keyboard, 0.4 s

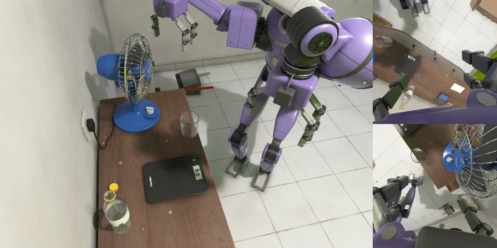R -51 501 865, 0 100 0, -84 0 54, 128. L 223 482 435, 0 100 0, 84 0 -54, 128. Camera 1662, 0 74 67, 100 0 0

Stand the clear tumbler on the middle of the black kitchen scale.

R> r1 L> f6
